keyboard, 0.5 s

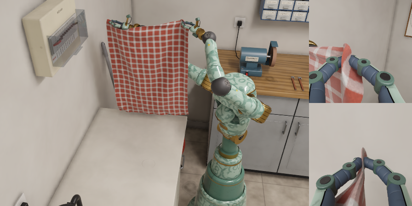R -234 648 1642, -95 -29 7, 7 0 100, 0, tips 0 -2 96, 0 6 97. L 151 628 1582, -61 -17 78, 79 -1 61, 0, tips 0 -8 94, 0 -14 96. Camera 2169, 0 58 81, 100 1 0

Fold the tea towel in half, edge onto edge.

R> r1 L> r1
